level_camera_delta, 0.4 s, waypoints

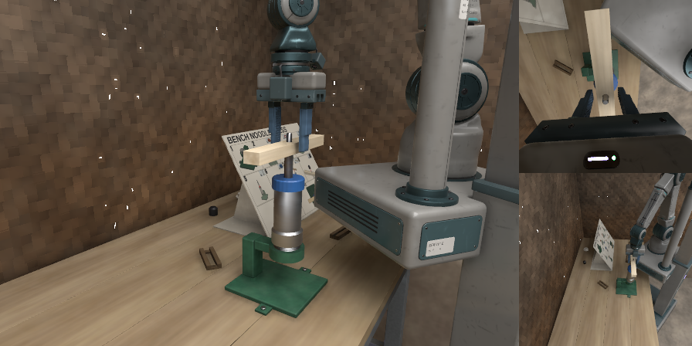R 54 97 620, 0 100 0, 84 0 -55, 46. Base. Camera 390, 0 24 97, 100 0 0

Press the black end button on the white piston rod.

R468450524501505499504 B500500500
